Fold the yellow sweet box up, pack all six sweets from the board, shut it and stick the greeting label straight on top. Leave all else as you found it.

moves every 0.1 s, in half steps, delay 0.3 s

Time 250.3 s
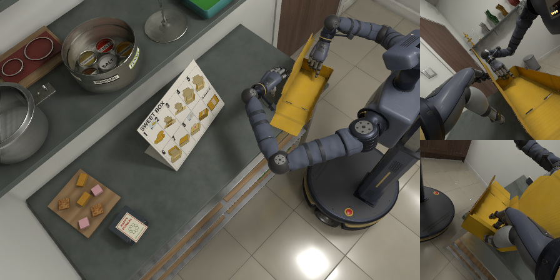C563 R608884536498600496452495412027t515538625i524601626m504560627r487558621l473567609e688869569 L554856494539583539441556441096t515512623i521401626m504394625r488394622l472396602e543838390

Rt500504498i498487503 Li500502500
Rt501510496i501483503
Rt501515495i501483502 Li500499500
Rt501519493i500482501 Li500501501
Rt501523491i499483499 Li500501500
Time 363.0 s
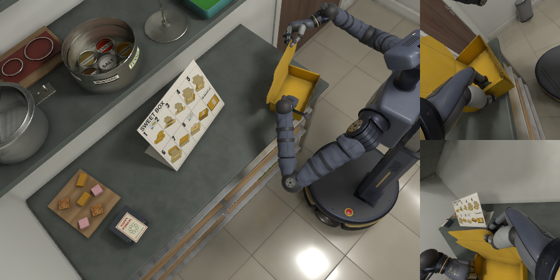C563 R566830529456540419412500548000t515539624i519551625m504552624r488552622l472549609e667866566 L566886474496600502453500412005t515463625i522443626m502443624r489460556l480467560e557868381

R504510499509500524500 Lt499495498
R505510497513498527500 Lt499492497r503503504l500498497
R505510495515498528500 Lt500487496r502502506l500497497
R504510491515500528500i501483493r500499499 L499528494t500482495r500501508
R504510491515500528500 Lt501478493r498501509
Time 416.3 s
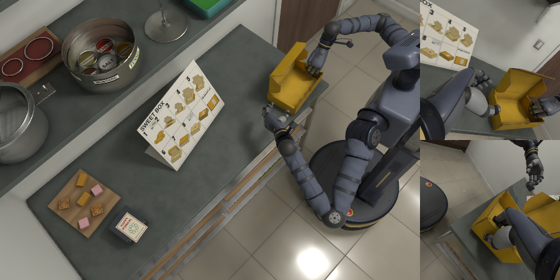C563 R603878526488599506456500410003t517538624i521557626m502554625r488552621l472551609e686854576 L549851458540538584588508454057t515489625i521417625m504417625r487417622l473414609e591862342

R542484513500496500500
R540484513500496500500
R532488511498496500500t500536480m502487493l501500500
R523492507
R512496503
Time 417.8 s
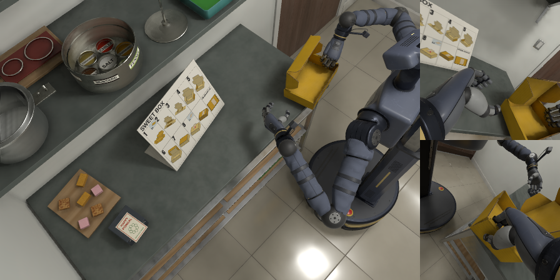C563 R618872530487599505461500408003t517538624i522557626m503554625r488553621l472552609e701849577 L549851458540538584588508454057t515489625i521417625m504417625r487417622l473414609e591862342

R502468500491500506500
R500474500492500507500
R500480500493500505500
R500486502495500503500t497536481l501499500
hold
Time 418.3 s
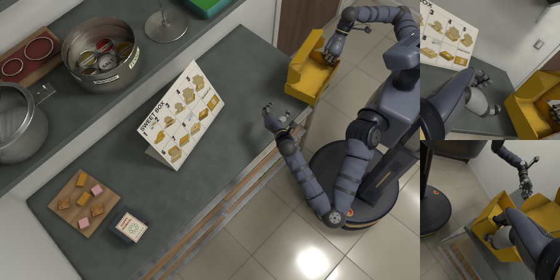C563 R618865530482598498461491408003t517538624i521557626m504554625r488553621l472552609e703848577 L549851458540538584588508454057t515489625i521417625m504417625r487417622l473414609e591862342

hold
hold
R500500498
R502500498
R505498497
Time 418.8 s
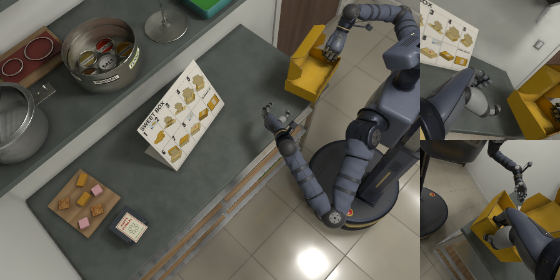C563 R618862531480598496461488409003t517538624i521557626m504554625r488553621l472552609e703848577 L549851458540538584588508454057t515489625i521417625m504417625r487417622l473414609e591862342

R505498497
Rt496536481i498474487l501498499
hold
hold
R500496500e502492500 L500496500
R500486500e502480500 L500486500e500486500
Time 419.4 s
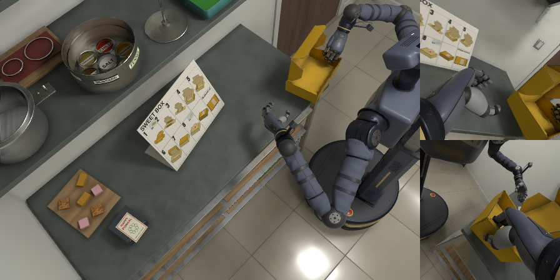C563 R619862530480598496461488409003t517538624i521557626m504554625r488553621l472551609e704848577 L549851458540538584588508454057t515489625i521417625m504417625r487417622l473414609e591862342

R500470500e502468500 L500470500e500470500
R500456500e500458500 L500456500e498458500
R500446498t495535481i499474486m501486492l501500500e498454502 L500448500e496454499
R500448498e498456502 L500448500e496456499
R500454500m503485491e500458500 L500456500e498458500
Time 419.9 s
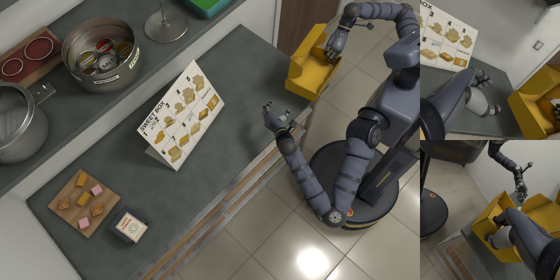C563 R619858530481598496461488409003t517538624i520557626m504554625r488553621l472551609e704841577 L549847458540538584588508454057t515489625i521417625m504417625r487417622l473414609e591856342

R500460500m504484490e502460500 L502460500e500460500
R502462500e502462500 L502462500e502462500
R502470500m502486491e504464499 L500470500e504464499
R500484500m499487493e507474497 L500486498e506476499
Rm501486492
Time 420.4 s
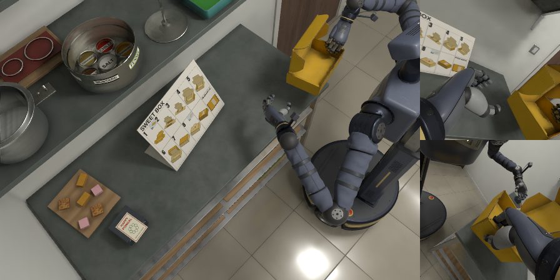C563 R619845530480598496461488409003t516537624i520556625m505554625r488553621l473552609e703830577 L549834459540538584588508454057t515489625i521417625m504417625r487417622l473414609e590845342

Rm504484490l500499500
hold
Rm503485491
Rm500487493l500498499 B500500501
B500500504
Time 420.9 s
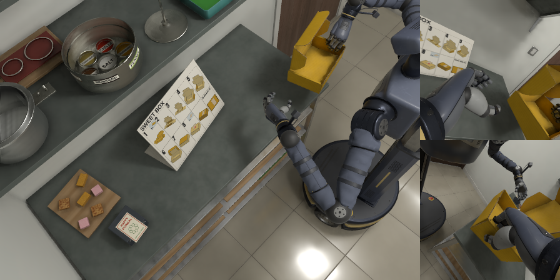C563 R619842530480598496461488409003t515537624i520556625m504554625r488553621l472552610e704827577 L549831458540538583588508454057t515489625i521417625m504417625r487417622l473414609e591842342

Rm501486491 B500500510
Rm499487492 B500500518
Ri499475487m498488493l501499500 B500500526
B500500534
Rm502485491 B500500541
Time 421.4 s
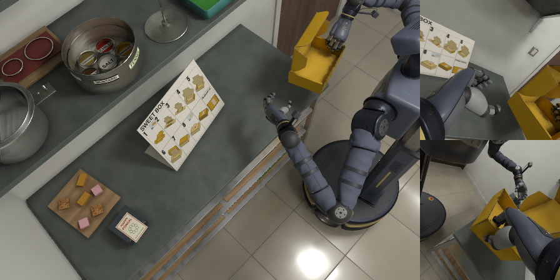C563 R617842529480598495463488408003t515537624i520555625m508554625r488553621l472552609e700827578 L549831456539538584589508455057t515489625i521417625m504417625r487417622l473414609e594842339

Rm500486492l502497499 B500500547
L500500498 B500500553
R498500498 B500500559
L500500498 B500500565
Rt498536481m502485491l501498499 B500500570
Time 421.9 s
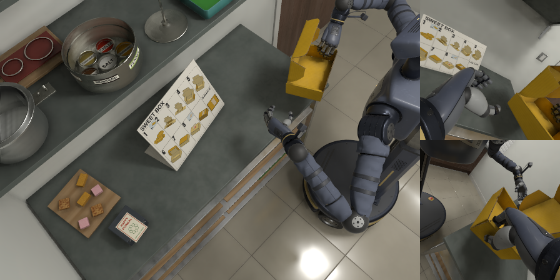C563 R605842520481598493476488404003t514537624i521555625m504554625r488553621l472553610e679827581 L548831438526538589595508469057t515489625i521417625m504417625r487417622l473414609e611842329

B500500574
Rm501486492 L500498498 B500500577
Rm498488494 B500500580
B501500582
B501500584
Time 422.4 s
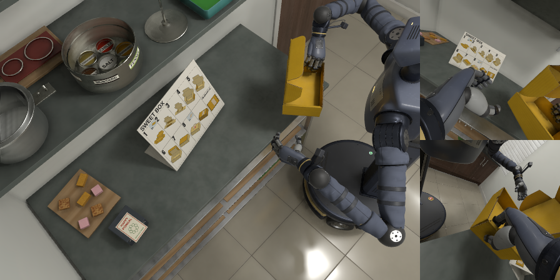C563 R586842498484598488505488401003t515536624i521555625m508554625r488553621l472553610e642827578 L555831403500538593600508497057t515489625i521417625m504417625r487417622l473414609e644842317

B500500585
R500498500t499537481m500487492l502498499 B500500585
B500500584
Rm498488493 L502500500 B500500582
Ri498477488m496489495l501498499 B500500580
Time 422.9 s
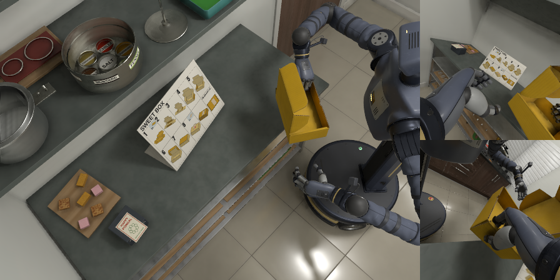C563 R574842472488598484532488406003t514536624i521555625m506554625r488553621l472553610e602827563 L570831373474538589597508525057t515489625i521417625m504417625r487417622l473414609e684842315

B500500577
Rm500487493l501499500 B500500574
B500500569
B501500564
B501500559
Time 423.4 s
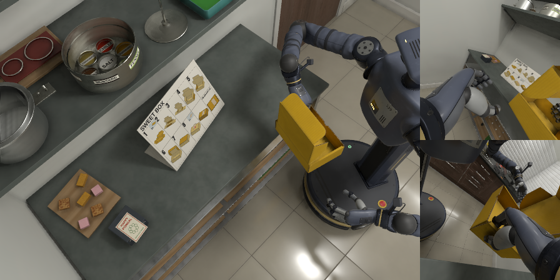C563 R570842440494598481561488421003t514536624i521554625m505554625r488553621l472553610e570827537 L599831344447538576583508554057t515489625i521417625m504417625r487417622l473414609e721842324

L498500502 B500500553
Rt501537481l501497499 B500500547
R502498502 B500500539
B500500532
B500500525
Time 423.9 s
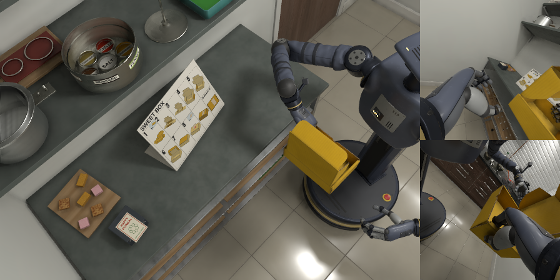C563 R572842420498598480575488435003t514536624i521554625m504554625r488554621l472554610e552827514 L619831332433538564571508570057t515489625i521417625m504417625r487417622l473414609e745842337

R500500502 L498500502 B500500518
R500500502 B500500510
B501500503
B505500500
L498500500 B511500499
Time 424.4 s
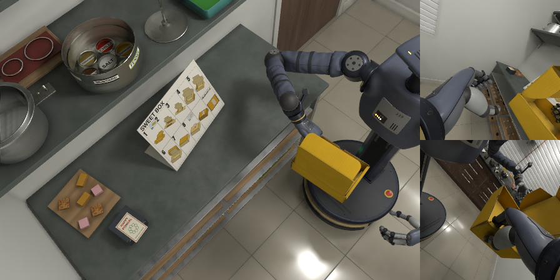C563 R575842410500598480581488443003t514536624i521554625m504554625r488553621l472553610e547827503 L630831327427538557564508576057t515489625i521417625m504417625r487417622l473414609e753842344

B518500499
B524500500
Rt502538481l502498499 B530500501
R498500500 B536500501
B542500501
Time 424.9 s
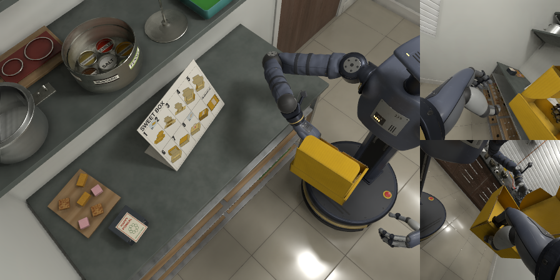C563 R571842407500598480581488443003t514536624i521554625m504554625r488553621l472553610e541827499 L626831324427538557564509576057t515489625i521417625m504417625r487417622l473414609e748842339

B547500501
B552500501
B556500500
B560500500
B563500500
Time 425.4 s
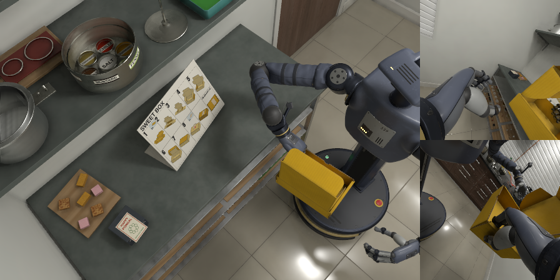C563 R554842393500598480581488443003t514536624i521554625m504554625r488553621l473553609e523827484 L609831310427538557564509577057t515489625i521417625m504417625r487417622l473414609e730842325

B567500500
Rt503538481l500499500 B570500500
B572500500
B573500500
Rl501498499 B573500500
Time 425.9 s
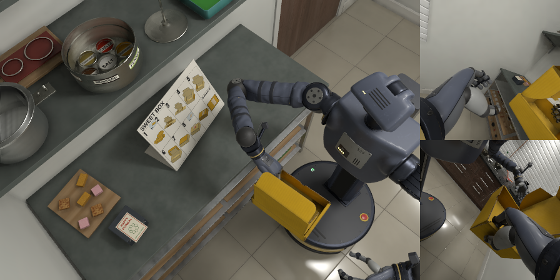C563 R528842372500598480581488443003t514536624i521554625m504554625r488553621l473553610e497827462 L583831289427538557564509577057t515489625i521417625m504417625r487417622l473414609e703842302

B574500500
B574500500
B574500500
B572500500
B570500500
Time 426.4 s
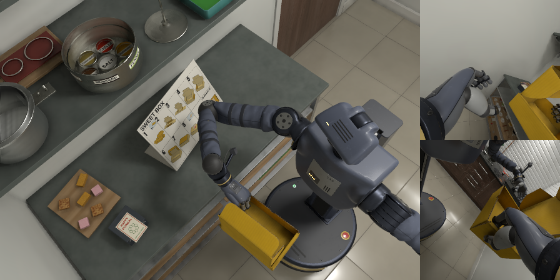C563 R497842346500598480581488443003t515536624i521554625m504554625r488553621l472553609e466827437 L553831263427538557564508577057t515489625i521417625m504417625r487417622l473414609e673842277

B568500500
L502498502 B565500500
B562500500
B558500500
B554500500
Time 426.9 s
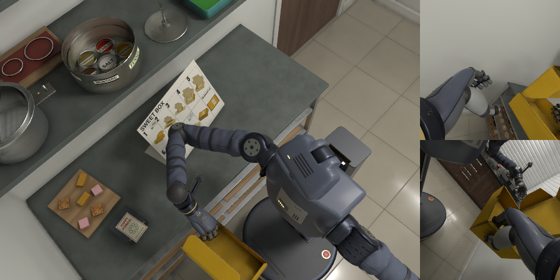C563 R468842322500598480581488443003t515536624i521554625m504554625r488553621l472553609e437827413 L524831239427538557564508577057t515489625i521417625m504417625r487417622l473414609e644842253

B549500500
B543500500
B538500500
B533500500
B527500500
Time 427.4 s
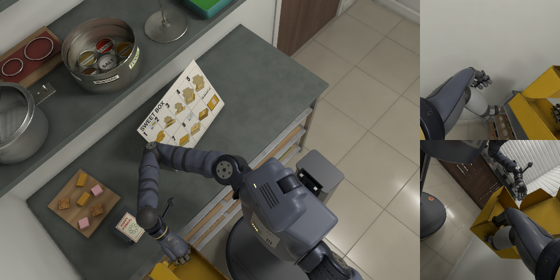C563 R445842303500598480581488443003t515536624i521554625m504554625r488553621l472553609e416827395 L501831220427538557564508577057t515489625i521417625m504417625r487417622l473414609e622842235

B520500500
B514500500
B508500500
hold
Rt504538481i498476487m500487492
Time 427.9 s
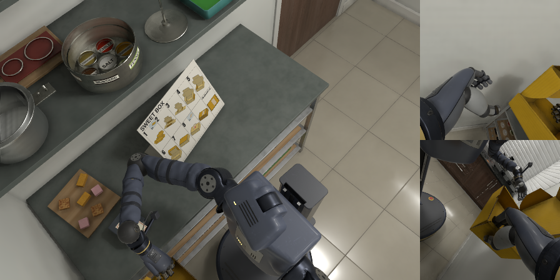C563 R434842294500598480581488443003t515536624i521554625m504554625r488553621l472553609e405827387 L489831211427538557564508577057t515489625i521417625m504417625r487417622l473414609e612842227

hold
hold
hold
hold
B500500497
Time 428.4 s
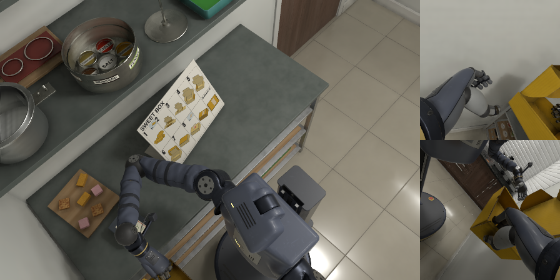C563 R433842293500598480581488443003t515536624i521554625m501553624r488552621l473552609e405827386 L489831210427538557564508577057t515489625i521417625m504417625r487417622l473414609e612842227

Rm504487493l500501500 B500500492
B500500486
B500500479
Rt502538481m504487492l500498499 B500500473
B500500467
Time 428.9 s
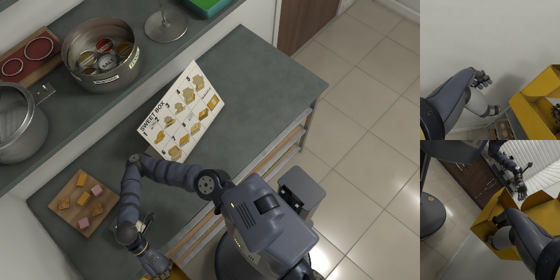C563 R433842294500598480580488442003t516536624i521554625m501553624r488552621l473552609e406827389 L487831211428538558565508576057t515489625i521417625m504417625r487417622l473414609e610842225

L498500502 B500500461
R500500502 B500500455
B500500450
B500500445
B500500441
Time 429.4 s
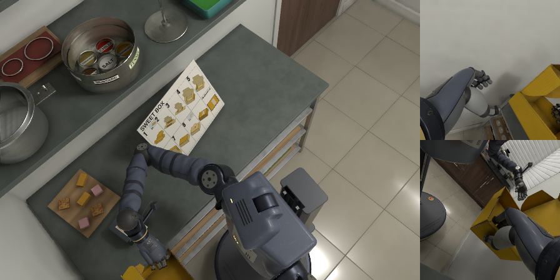C563 R430842306497598480573488432003t515536624i521554625m501552624r488552621l472551608e415827405 L473831217435538566573508567057t515489625i521417625m504417625r487417622l473414609e596841215

B500500436
B500500432
R500498502 B500500428
L500498502 B500500425
B500500422
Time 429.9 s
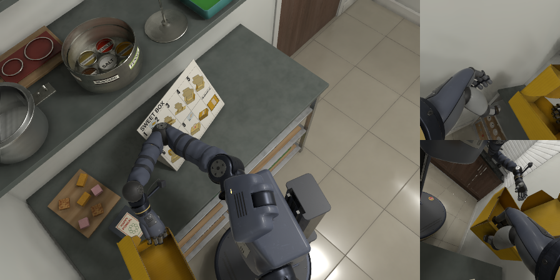C563 R428842328493598481556488418003t515536624i521554625m501553624r488552621l472551608e436827428 L451831231451538579586508550057t515489625i521417625m504417625r487417622l473414609e569841203

Rt501538481m504486492r500498499l501500500 B500500420
R502500500 B500500418
B500500416
B500500414
B500500413
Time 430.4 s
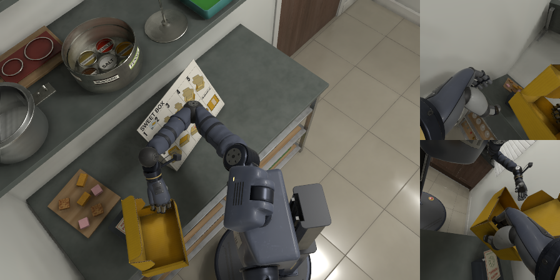C563 R433842357488598484531488406003t515536624i521554625m502553624r488552621l473552609e470827451 L427831258475538589597508523057t515489625i521417625m504417625r487417622l473414609e531841197

B500500413
B500500414
B500500414
B500500415
B500500417
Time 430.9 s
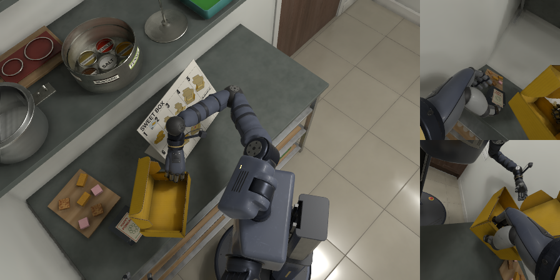C563 R448842386484598489499488401003t515536624i521554625m502553624r488552621l473552609e513827463 L411831294505538593599508491057t515489625i521417625m504417625r487417622l473414609e490841203

B500500419
B500500422
B500500425
B500500428
B500500431
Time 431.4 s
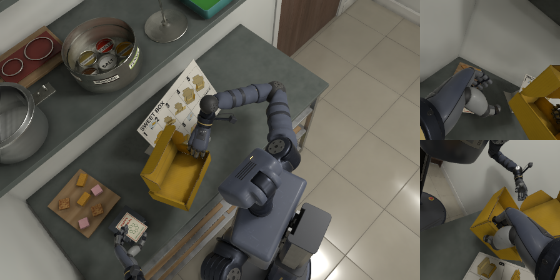C563 R473842410481598495466488407003t515536624i521554625m502553624r488552621l473552609e555827462 L407831335536538586591508459057t515489625i521417625m504417625r487417622l473414609e455841220

Rt500538481i498475486l499500500 B500500436
B500500441
B500500446
B500500450
R498498500 B500500455
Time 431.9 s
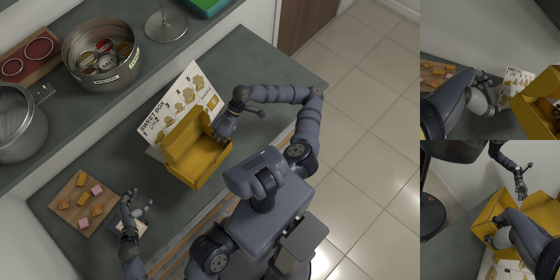C563 R493842421480598499446488417003t515536624i521554625m502553624r487552621l472552609e588827451 L412831363554538575579508439057t515489625i521417625m504417625r487417622l473414609e431841242

L500500498 B500500461
Rm503485491l501499500 B500500467
L498500498 B500500473
Rm502486492 B500500479
Rm500489494 B500500486
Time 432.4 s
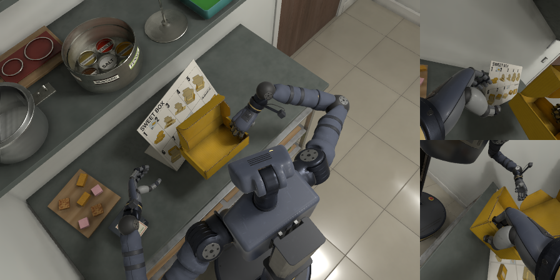C563 R510842425480598503432488427003t515536624i521554625m502553624r487553621l472552609e607827440 L420831382566538565567508427057t515489625i521417625m504417625r487417622l473414609e419841259

R498500500 L498500498 B500500492
hold
Rm501487493l501498499
hold
hold
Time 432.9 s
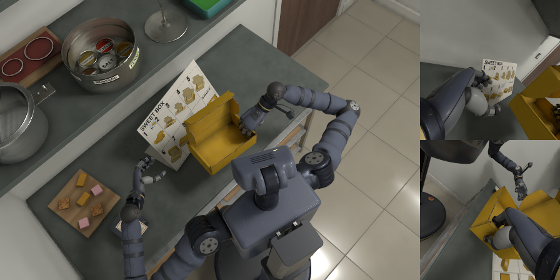C563 R515842426480598504428488431003t515536624i521554625m504553625r487553621l472553609e612827436 L423831388570538561563508423057t515489625i521417625m504417625r487417622l473414609e416842264

Li500499501
Lt500504500i500495501m500497500r500503499l500501500
Lt500512501i501490502m501490501r501522491l502513500
Lt500519499i502483499m501483500r502538473l504533490
Lt500518498i502484498m502481500r502535455l506544466
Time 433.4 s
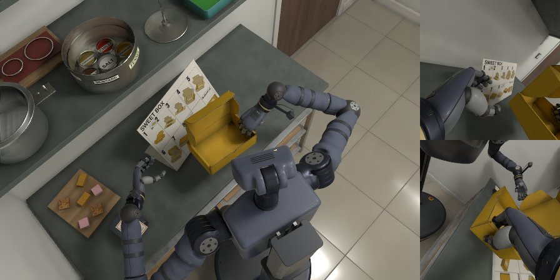C563 R515842426480598504428488431003t515536624i521554625m504553625r487553621l473552609e612827436 L423831388570538561563508423059t515490625i521415626m504417625r487418622l473415609e416842264

Li502489498m501487499r502518457l504530454
Lr501504474l502511467
Rl502499500 Ll500500484
hold
Lr500500499l500499497
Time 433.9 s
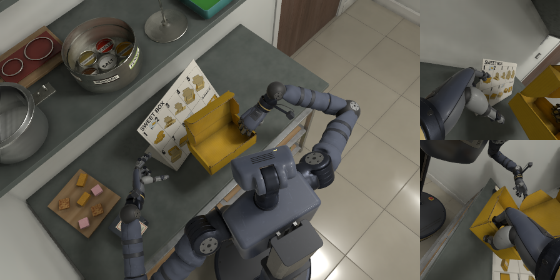C563 R515842426480598504428488431003t515536624i521554625m504553625r487553621l473552609e612827436 L423831388570538561563508423096t515512623i524396625m506394625r490459568l479462564e416842264

hold
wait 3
R502508502 L486504499495500505500t500491501i500505500m500505500
R501520506 L470508496492500510500t500484501i500512500m500512500
R502532511502498502500 L451514492487498514500t500485501m500512500
R502540511503496503500 L437520491482498517500t500488500i500506498m500512500
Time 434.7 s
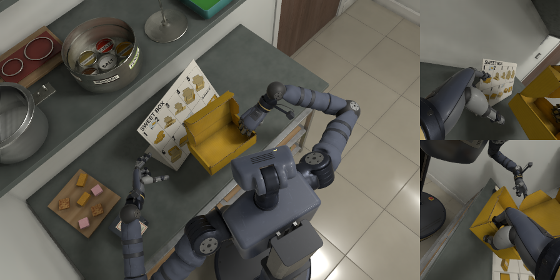C563 R515842426480598504428488431003t515536624i521554625m504553625r487553621l473552609e613827436 L423831388570538561563508423096t515512623i524396625m506394625r490459567l478461560e416841264

R503542513 L432522492479498520500i500508499m500512500
R501542513504498501500 L431520489479498522500t500495500i500506500m500505500
R501544513504496501500m501488493l500499499 L431522489479498522500i500506500m500505500
R502544511 L432522492479498520500t500492500r500500499l501500499
R504542511502498502500 L432520492479496520500t500499500l501500500e476458509
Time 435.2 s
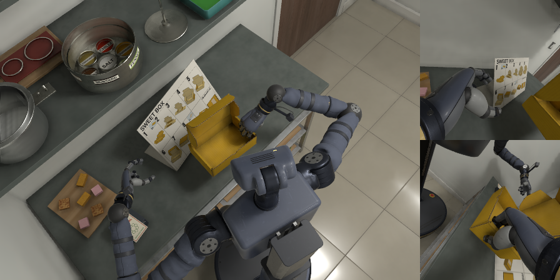C563 R516852429479598505430489430003t515536624i521554625m504553625r487553621l473552609e615830434 L408837385562557555563507423064t515492624i524413625m506414625r490459567l478461560e411836266

R503544513503498503500 L431520489479496522500
R503544513503498503500 L433520490479498522500
R502542511502498502500 L432522492479498520500
R504544511502496502500 L434526500479498520500
R503544513503496503500 L439530507481498523500
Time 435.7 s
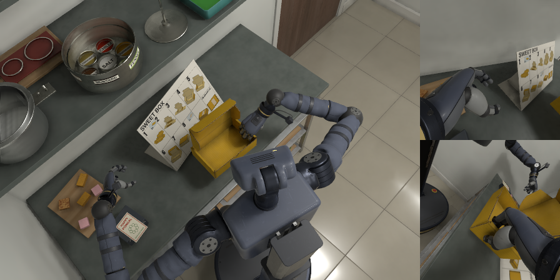C563 R516865433478597508432490428003t515536624i521554625m504553625r487553621l473553609e616834431 L387844382546579542564504423058t515489624i524417625m506417625r490459566l479461560e405826269

R503542513 L441532510481498523500
R502542511502498500500 L439532507479496520500
R500534508502498500500 L440532506479496522500
R501526504e500502498 L440534506481498523500
R502520502 L441534508481498521500
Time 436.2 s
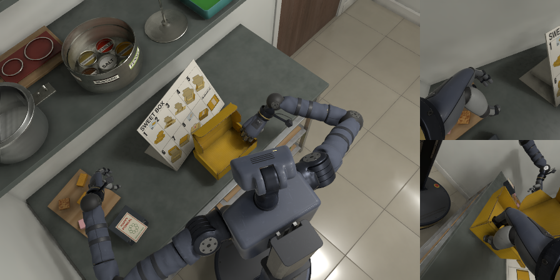C563 R517876436477597509434491426003t515536624i521554625m504553625r487553621l473553609e616838429 L371851383531591528564502423058t515489624i524417625m506417625r490459566l479461560e398812276

R502518500 L441534510479498520500
R500518500 L441534510479498522500
R500518502 L443534510481498523500
R500514500 L453528508484498517500
R500508498 L466520505489498512500
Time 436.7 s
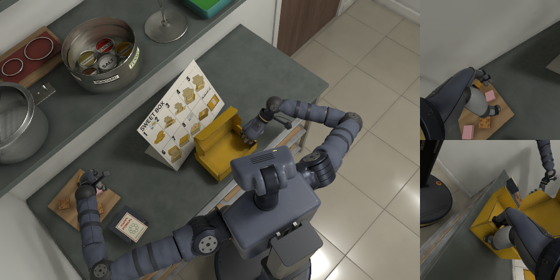C563 R517883437477597509434491425003t515536624i521554625m504553625r487553621l473553609e616839429 L354861384512599510565500424058t515489624i524417625m506417625r490459566l479461560e393796290

R500504498 L482510500494498507500
L494502499
hold
hold
hold
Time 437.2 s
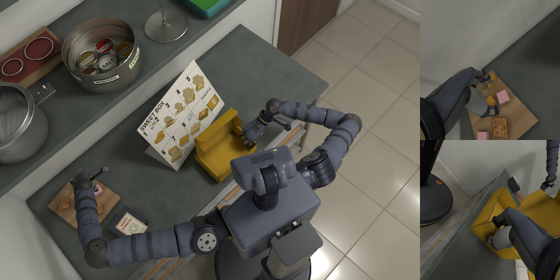C563 R517886437477597509434491425003t515536624i521554625m504553625r487553621l473553609e616840428 L344867385500600500566499425058t515489624i524417625m506417625r490459566l479461560e392791299

hold
R500498500 L500500498
L501498494
L501498494
R500498500
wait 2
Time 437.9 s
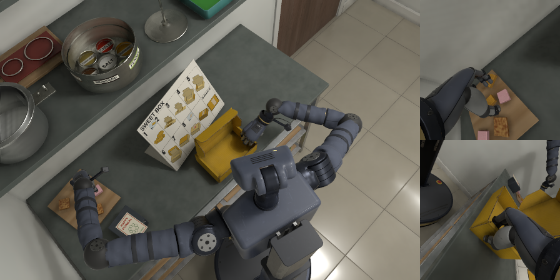C563 R517886437477597509434491425003t515536624i521554625m504553625r487553621l473553609e616840428 L344866385500600500566500425058t515489624i524417625m506417625r490459566l479461560e392791298

R500500500t499524490i499484492m501493496r500498499l501500500
Rt500504499i500497499m500499499r500499500l501500500
Rt500499500i499501500m500501500r500501500l500501500
Rt499498500i499503500m499502500r500503500l499502500
Rt500498499i500504500m500503500r500504500l500502500
Rt500496499i500506500m500507500r500508500l499508500
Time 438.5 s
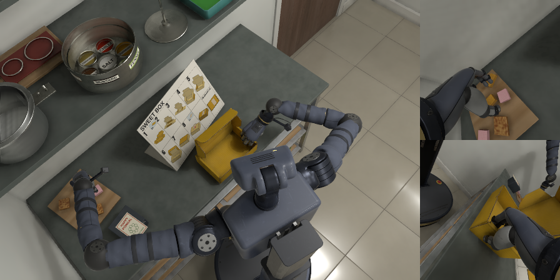C563 R517885437477597509434491425006t515534625i522554625m505554625r487553622l474553609e616840428 L344866385500600500566500425058t515489624i524417625m506417625r490459566l479461560e392791298

Rt500491499i499511500m500512500r500512500l499511500
Rt500494500i499509500l500508500
Rr500506500l500509500
hold
R502500500t500501500
